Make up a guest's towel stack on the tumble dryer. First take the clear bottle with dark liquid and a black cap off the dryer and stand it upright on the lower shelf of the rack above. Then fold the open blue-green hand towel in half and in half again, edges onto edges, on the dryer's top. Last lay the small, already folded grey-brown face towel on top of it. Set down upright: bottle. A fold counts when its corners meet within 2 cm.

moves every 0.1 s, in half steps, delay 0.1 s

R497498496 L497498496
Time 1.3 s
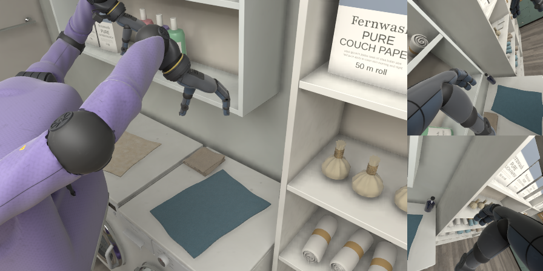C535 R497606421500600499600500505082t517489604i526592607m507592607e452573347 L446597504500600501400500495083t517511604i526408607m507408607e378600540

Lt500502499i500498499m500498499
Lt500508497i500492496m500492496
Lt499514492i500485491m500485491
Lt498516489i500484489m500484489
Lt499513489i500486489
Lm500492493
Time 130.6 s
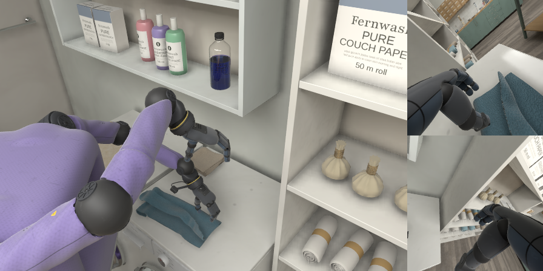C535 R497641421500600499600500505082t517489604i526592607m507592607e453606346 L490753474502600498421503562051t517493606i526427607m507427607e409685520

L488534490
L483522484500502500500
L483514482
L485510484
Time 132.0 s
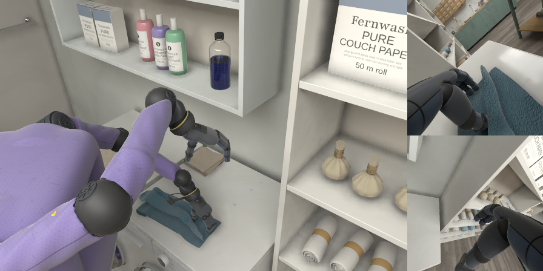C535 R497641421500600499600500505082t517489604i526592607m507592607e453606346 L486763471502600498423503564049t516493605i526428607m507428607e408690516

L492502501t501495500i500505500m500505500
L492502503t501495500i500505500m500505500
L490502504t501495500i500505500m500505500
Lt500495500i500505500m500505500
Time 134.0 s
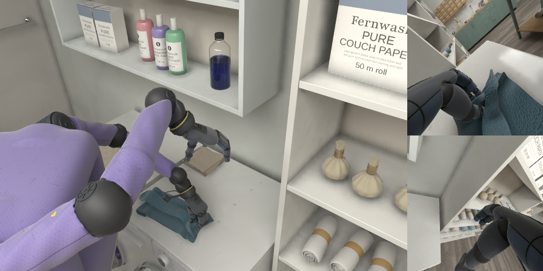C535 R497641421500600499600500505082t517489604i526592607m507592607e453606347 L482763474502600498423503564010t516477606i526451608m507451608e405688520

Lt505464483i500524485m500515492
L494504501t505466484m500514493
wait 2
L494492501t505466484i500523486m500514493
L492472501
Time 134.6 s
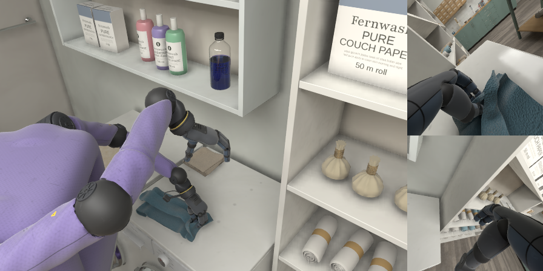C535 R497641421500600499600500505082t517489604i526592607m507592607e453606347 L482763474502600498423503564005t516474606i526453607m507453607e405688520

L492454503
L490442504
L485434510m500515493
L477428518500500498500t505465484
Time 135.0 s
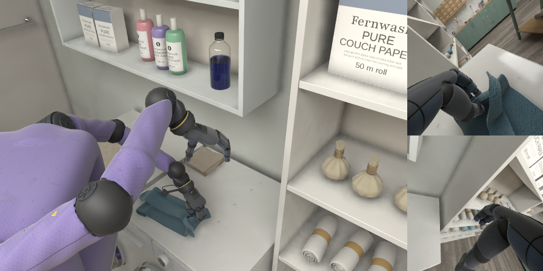C535 R497641421500600499600500505082t517489604i526592607m507592607e453606346 L480755475502600498423503564005t516474606i526453607m507453607e403683524

L468422527
L464416538497502496500i500524485
L460414543495502497500
L457414545495502497500
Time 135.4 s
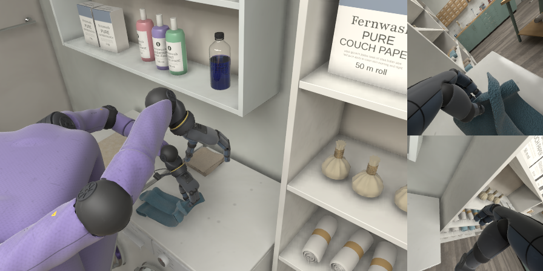C535 R497641421500600499600500505082t517489604i526592607m507592607e453606346 L475738482504600497424505564005t516474606i526454607m507453607e396671533

L457414545495502497500t505464483m500515492
L459412545497500494500
L459414545497500496500
L457416545495502497500
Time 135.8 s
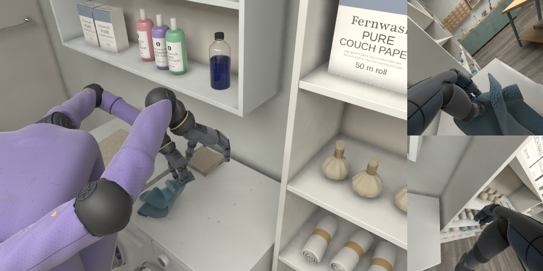C535 R497641421500600499600500505082t517489604i526592607m507592607e453606346 L466719492508600494424510565005t516474606i526454607m507454607e384650539

L457420545
L457422547498500498500
L457426547497502496500
L457430547
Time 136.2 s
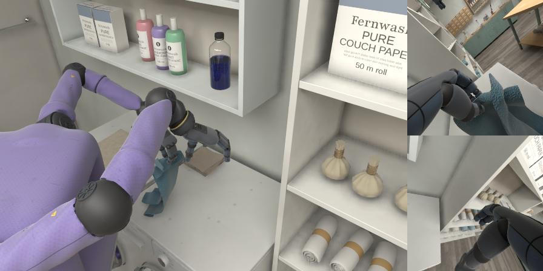C535 R497641421500600499600500505082t517489604i526592607m507592607e453606346 L457702503510599492425512565005t516474606i526454607m507454608e372629538

L455434548
L455438548
L455440550500502500500
L455440548e451498484
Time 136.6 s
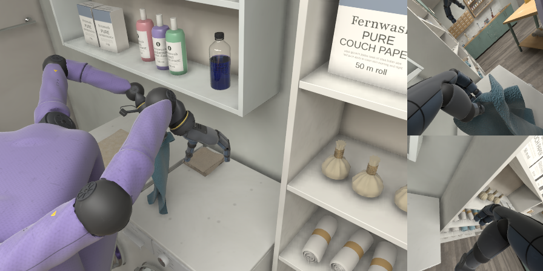C535 R497641421500600499600500505082t517489604i526592607m507592607e453606346 L447687514511599491426514565005t516474606i526454608m507453608e359620534

L455440548e453506485
L455442550500502500500e460512488
L465458536e475516494
L484480513
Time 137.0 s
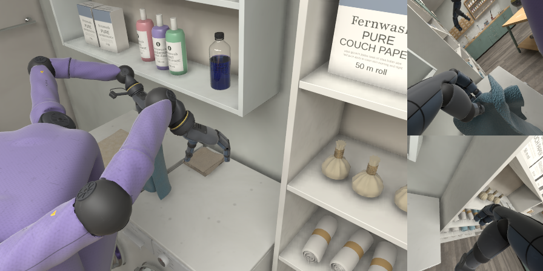C535 R497641421500600499600500505082t517489604i526592607m507592607e453606346 L437675526511599490426515566005t516474606i526454608m507453608e348621530

hold
hold
hold
hold
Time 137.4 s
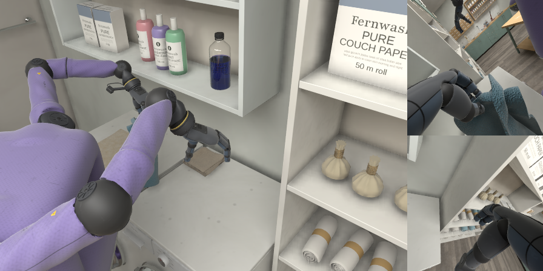C535 R497641421500600499600500505082t517489604i526592607m507592607e454606346 L436673528511599490427514566005t516474606i526454608m507453608e347622530

hold
hold
hold
hold
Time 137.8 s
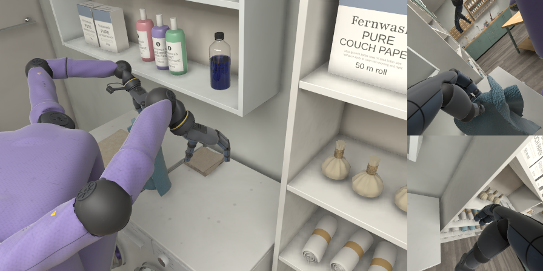C535 R497641421500600499600500505082t517489604i526592607m507592607e454606346 L436673528511599490427514566005t516474606i526454608m507453608e347622530

hold
hold
hold
hold
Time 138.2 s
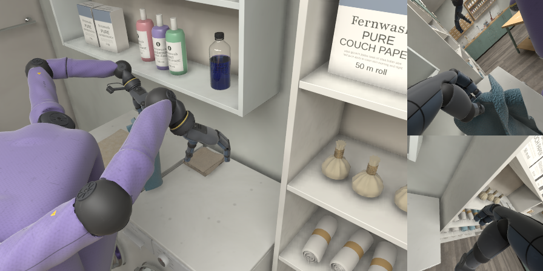C535 R497641421500600499600500505082t517489604i526592607m507592607e454606346 L436673528511599490427514566005t516474606i526454608m507453608e347622530

hold
hold
hold
hold
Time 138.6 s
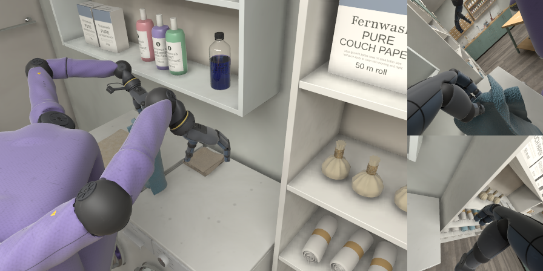C535 R497641421500600499600500505082t517489604i526592607m507592607e454606346 L436673528511599490427514566005t516474606i526454608m507453608e347622530

hold
hold
hold
hold
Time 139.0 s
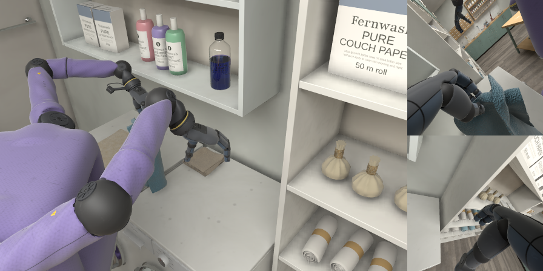C535 R497641421500600499600500505082t517489604i526592607m507592607e454606346 L436673528511599490427514566005t516474606i526453608m507453608e347622530

hold
hold
hold
hold
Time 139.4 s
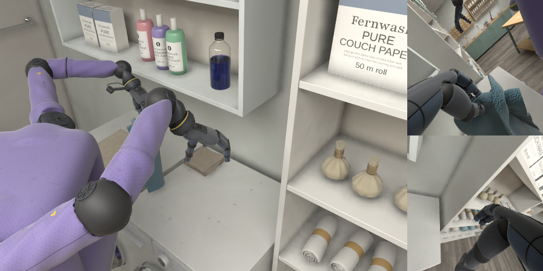C535 R497641421500600499600500505082t517489604i526592607m507592607e454606346 L436673528511599490427514566005t516474606i526453608m507453608e347622530

hold
hold
hold
hold
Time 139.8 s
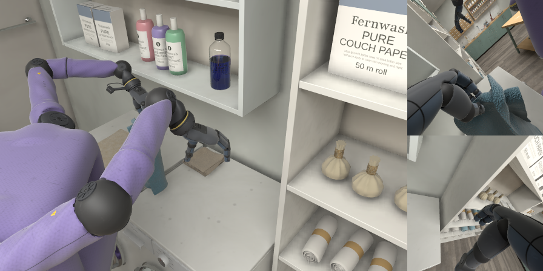C535 R497641421500600499600500505082t517489604i526592607m507592607e454606346 L436673528511599490427514566005t516474606i526453608m507453608e347622530

hold
hold
hold
hold
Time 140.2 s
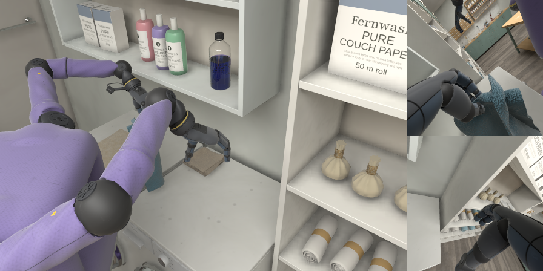C535 R497641421500600499600500505082t517489604i526592607m507592607e454606346 L436673528511599490427514566005t516474606i526453608m507453608e347622530

hold
hold
hold
hold
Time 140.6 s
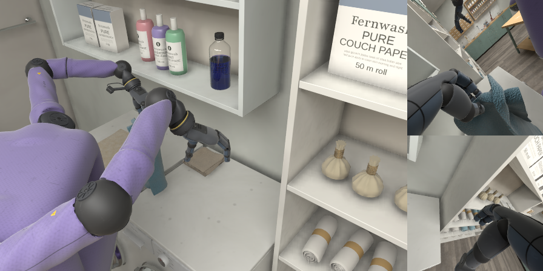C535 R497641421500600499600500505082t517489604i526592607m507592607e454606346 L436673528511599490427514566005t516474606i526453608m507453608e347622530

hold
hold
hold
hold
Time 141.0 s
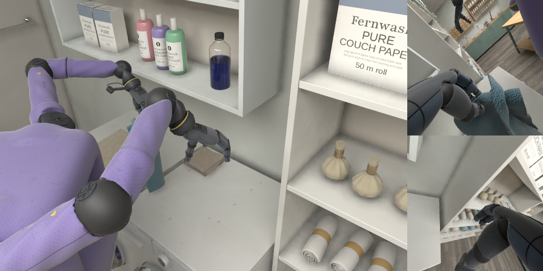C535 R497641421500600499600500505082t517489604i526592607m507592607e454606346 L436673528511599490427514566005t516474606i526453608m507453608e347622530

hold
hold
hold
hold
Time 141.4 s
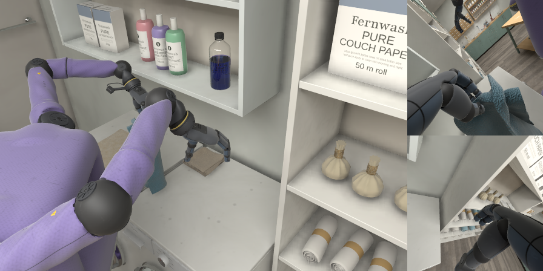C535 R497641421500600499600500505082t517489604i526592607m507592607e454606346 L436673528511599490427514566005t516474606i526453608m507453608e347622530

hold
hold
hold
hold
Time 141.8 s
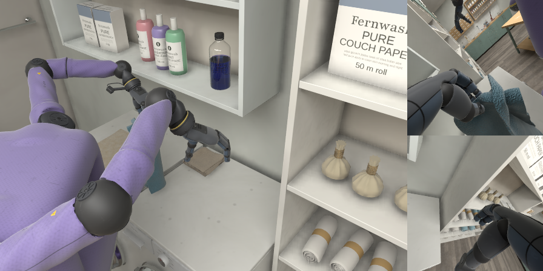C535 R497641421500600499600500505082t517489604i526592607m507592607e454606346 L436673528511599490427514566005t516474606i526453608m507453608e347622530

hold
hold
hold
hold
